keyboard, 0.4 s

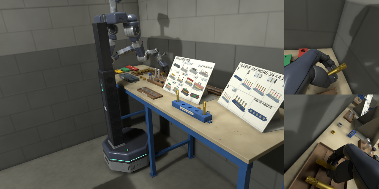R 202 560 2066, 9 99 5, 54 0 -84, 10, tips 15 34 124, 24 58 125, 6 59 125, -9 41 58, -21 40 52. L -7 416 2356, 65 67 36, 48 0 -88, 10, tips 15 -35 124, 24 -60 125, 7 -60 125, -10 -43 56, -22 -42 51. Base. Camera 595, -3 35 93, 100 8 0

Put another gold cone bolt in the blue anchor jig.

R> d1 r29 s5 i2 l3 x10 ring -1 1 0 little -1 2 -2 L> x10
